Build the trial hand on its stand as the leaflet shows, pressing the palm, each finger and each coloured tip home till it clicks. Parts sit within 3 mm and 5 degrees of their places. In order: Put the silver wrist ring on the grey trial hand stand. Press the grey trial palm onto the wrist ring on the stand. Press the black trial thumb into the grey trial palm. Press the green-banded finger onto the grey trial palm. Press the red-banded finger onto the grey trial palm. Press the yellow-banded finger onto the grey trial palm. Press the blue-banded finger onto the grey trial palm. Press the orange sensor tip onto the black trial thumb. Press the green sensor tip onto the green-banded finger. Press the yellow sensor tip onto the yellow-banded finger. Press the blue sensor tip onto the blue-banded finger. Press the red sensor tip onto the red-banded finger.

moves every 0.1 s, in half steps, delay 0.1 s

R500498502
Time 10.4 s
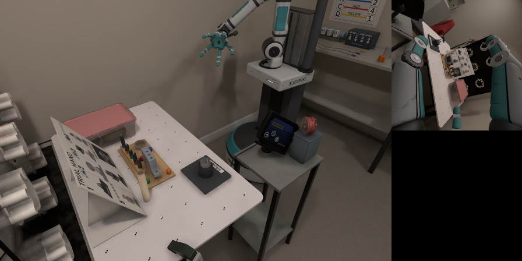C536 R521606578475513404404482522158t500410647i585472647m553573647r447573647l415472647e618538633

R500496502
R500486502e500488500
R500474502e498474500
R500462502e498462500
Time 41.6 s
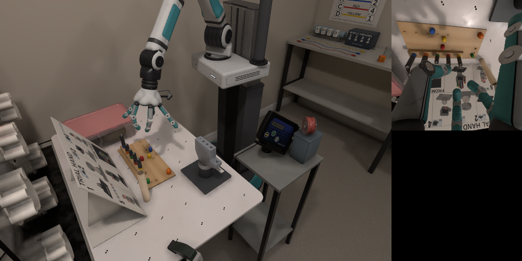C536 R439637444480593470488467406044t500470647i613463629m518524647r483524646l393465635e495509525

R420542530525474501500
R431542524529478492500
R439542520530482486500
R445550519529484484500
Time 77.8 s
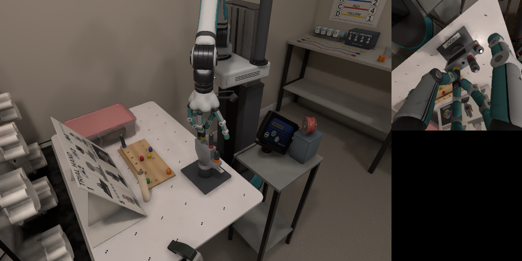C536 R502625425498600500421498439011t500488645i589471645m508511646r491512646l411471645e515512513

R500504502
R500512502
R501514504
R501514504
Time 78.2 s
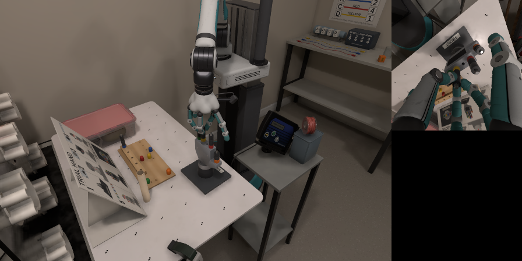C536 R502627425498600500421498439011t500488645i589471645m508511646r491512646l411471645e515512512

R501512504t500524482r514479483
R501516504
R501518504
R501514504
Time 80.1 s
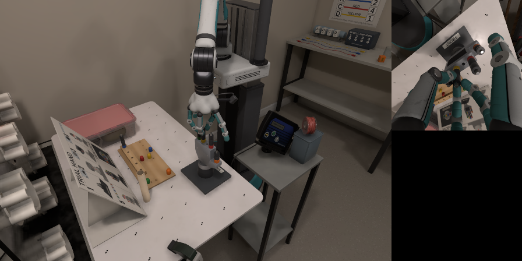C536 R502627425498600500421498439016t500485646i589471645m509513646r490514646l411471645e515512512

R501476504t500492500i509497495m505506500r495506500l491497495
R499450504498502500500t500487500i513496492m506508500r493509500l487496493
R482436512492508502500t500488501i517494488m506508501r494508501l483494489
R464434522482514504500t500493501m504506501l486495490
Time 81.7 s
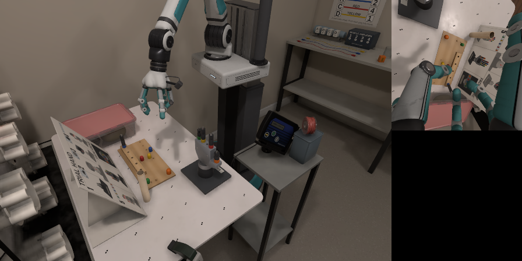C536 R451619445481593469402482504041t500471647i613463629m517523647r483524646l387464629e505502536

R420534536495536495500
R417538535495536495500
R417544535497536495500
R419546535499536494500i500500499
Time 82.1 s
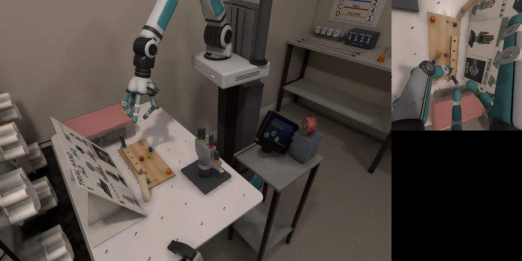C536 R433628452478593472406487531041t500471647i612463630m517523647r483524646l387464629e496505532

R427544531506532489500
R438544527513526483500i501500499
R445544523518522480500i504499496
R451544520522520477500i504499496
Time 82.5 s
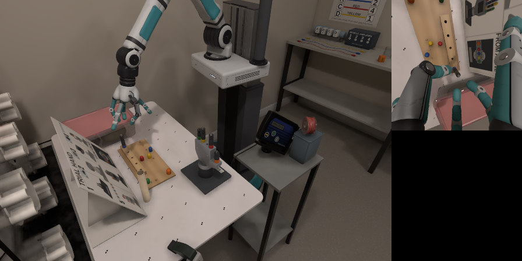C536 R419639458484597484413494549041t500471647i610464632m517523647r483524646l387464629e484514525

R455550517522518477500
R458556516518516480500i503499497
R472554514513514485500
R485546509507510493500
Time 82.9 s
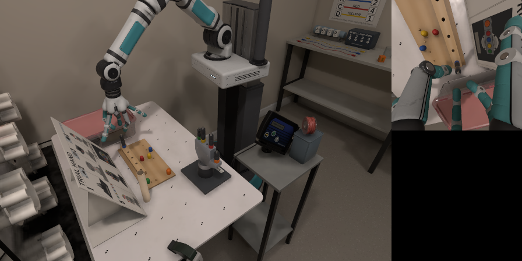C536 R411650461499600499419500559041t500471647i611464631m517523647r483524646l387464629e472527518

R497526505502506498500
hold
hold
R500506502t500502500i501500499m499498500r501499500
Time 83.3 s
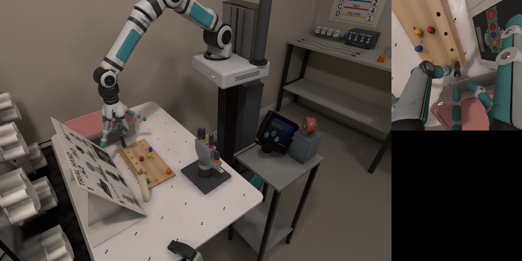C536 R410654462500600500421500561041t500471647i611464630m517523647r483524646l387464629e471530517

R500516500500498500500t500505500m497496500r503496500
R500526500
R500528502t500505500i502499498m497495500r503496500
R501524504t500505500m497495500r503496500
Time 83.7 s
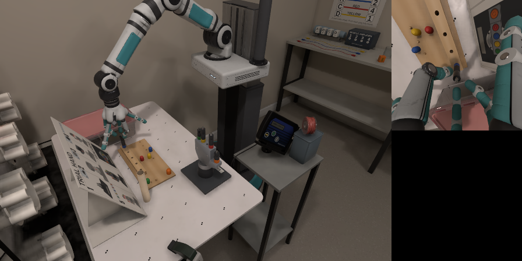C536 R410659461500600500420500560032t500476647i610464632m514520647r485520647l387464629e469533515

R500516502t500505500m497495500r503496500
Rt500505500m497495500r503496500
Rt500505500m496495500r503496500
Rt500505500m496495500r503496500
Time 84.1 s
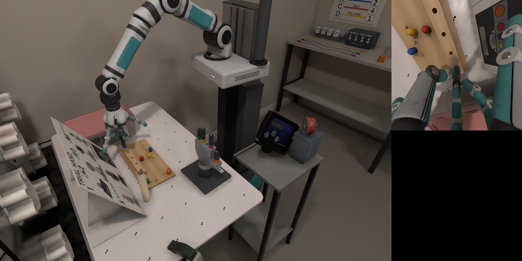C536 R410662461500600500420500560020t500482647i612464630m511514647r489516647l387464629e468534515

R501498504t500505500m496495500r503496500
Rt500505500m496495499r503495500
Rt500501499m498498498r501499499
Rt500511493i499500500m493490493r507491494l503501503
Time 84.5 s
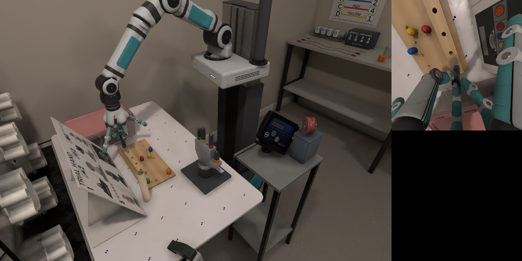C536 R410661461500600500420500560014t500485648i612464630m508511648r490513648l387464629e468534515

Rt500522485i497501503m488483486r512484487l506502505
R500494502t500528479i494502505m484479481r516479482
R500476502i494502505m485479482l506502505
R504454501498498502500i494502505l506502505
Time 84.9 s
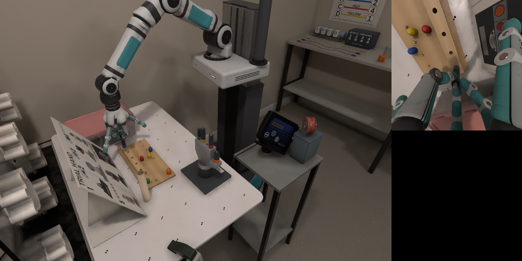C536 R410660461500600500420500560011t500487646i606465636m507510646r491512646l393466634e469533515

R514432497493492507500t500526481i494502505l506502505
R527418493488486513500r515479483l506502504
R539420490484484520500l507502504
R544430487480482522500l507502504
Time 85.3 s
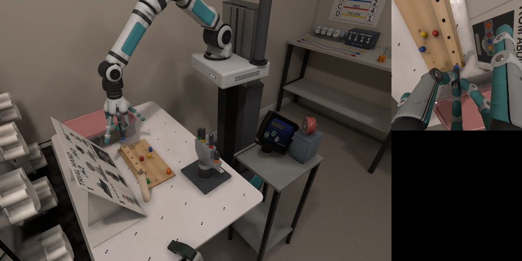C536 R415645459491599492415497553011t500487645i600467640m507510646r491512646l400468639e478520521

R548436484478480523500l507502504
R552436484478478523500l507502504
R563432479485474519500l507502503
R572428473493470514500
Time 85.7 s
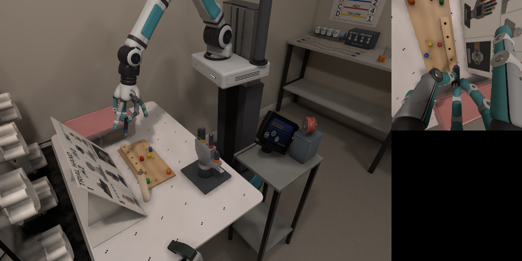C536 R426631455478594475409489539011t500487645i600467640m507510646r491512646l408470644e492508530

R579428468498466509500
R581430467503464505500
R583432467505464505500
R583434467505462505500
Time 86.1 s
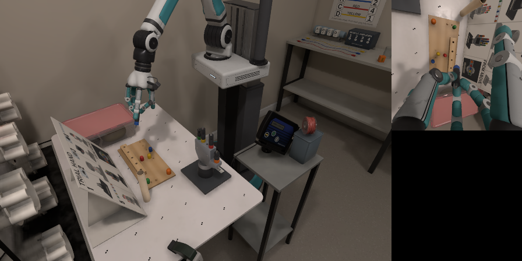C536 R443616447479593470403483515011t500487645i600467640m507510646r491512646l411471645e504502537

R585438467505462503500
R585440465503462504500
R587442464503462505500
R591444464503462505500
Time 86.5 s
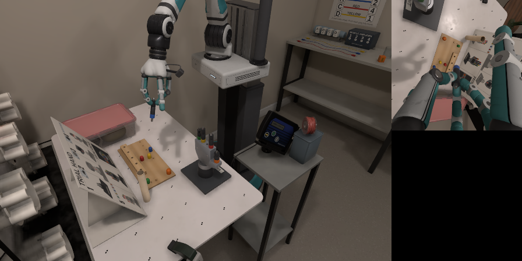C536 R462603439484593468403478486011t500487645i600467640m507510646r491512646l411471645e511499541

R593448463503464504500
R592452461504464501500
R588458462512468498500
R582464463522472496500
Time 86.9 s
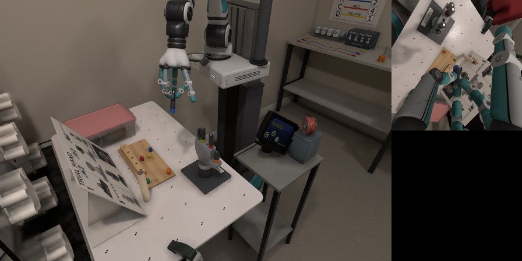C536 R482593430490595469411478460011t500487645i600467640m507510646r491512646l411471645e516498541

R577474466529476494500
R573484467531480492500
R571498467531482492500
R569518470529482494500
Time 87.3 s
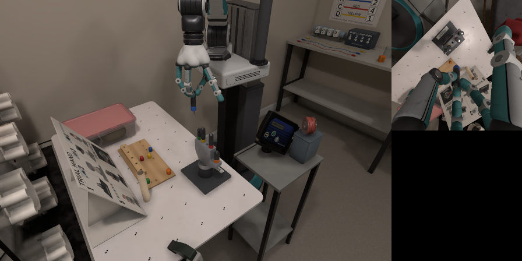C536 R498590423498600490418493443011t500487645i600467640m507510646r491512646l411471645e516503527

R551552480520486496500
R527582491510490498500r515478482
R508598500
R500602502
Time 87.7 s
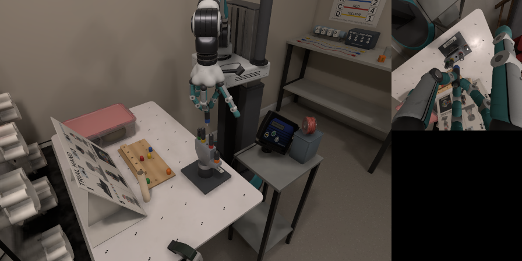C536 R505606420500600501423500437011t500487645i600467640m507510646r491512646l411471645e517510516

R499584504
R499560504
R501530504
hold
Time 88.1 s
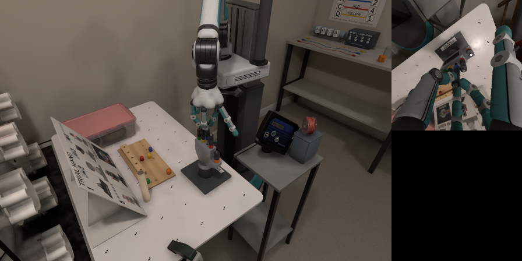C536 R505620420500600500423501437011t500487645i600467640m507510646r491512646l411471645e516513511

hold
hold
R500500502501500504500
R500502502501500506500
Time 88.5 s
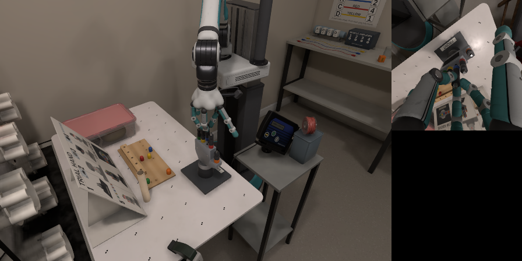C536 R505620420499600500423500437011t500487645i600467640m507510646r491512646l411471645e516513511

R500506502
R500508502
R501508504
R501508504
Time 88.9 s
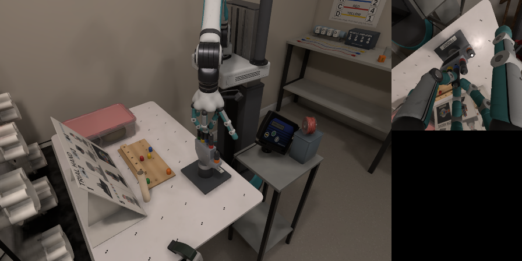C536 R505622420498600501423499437011t500487645i600467640m507510646r491512646l411471645e517514510

hold
hold
R500498502
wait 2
R500504502
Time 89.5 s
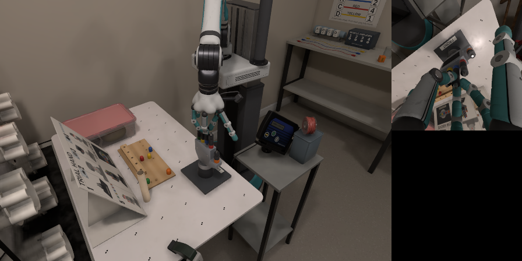C536 R505623420498600501423499437011t500487645i600467640m507510646r491512646l411471645e517514510

R500510502
R501514504
R501514504
R500512502
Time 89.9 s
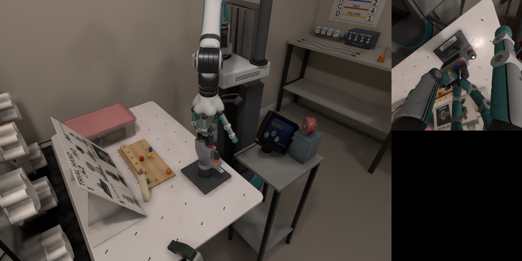C536 R505625420498600501423499437010t500487645i600467640m507510646r491512646l411471645e516514509

R500518502
hold
Rm485479482r515480483
R501508504502500500500
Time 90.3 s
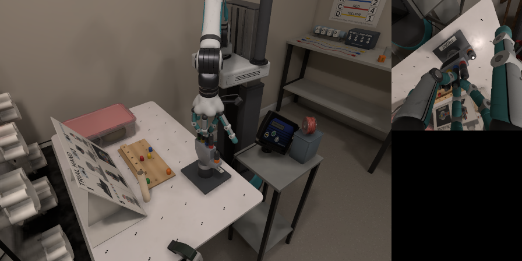C536 R505626420498600500423498437010t500487645i600467640m507510646r491512646l411471645e516515509

R501502504
R500496502
R501490504
R501490504
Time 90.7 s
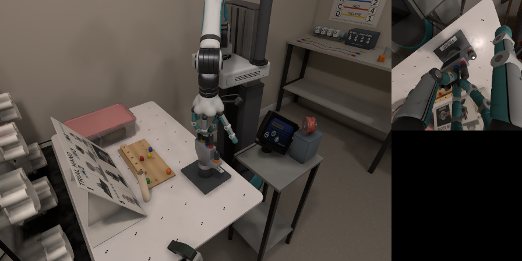C536 R505625420498600502423499437011t500487645i600467640m507510646r491512646l411471645e516515509

R500490502
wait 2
Rt500514491m492489492r508489492
R500492502t500501500m500499500r500499500
R500494502t500499500m500501500r500501500
Rm500501500
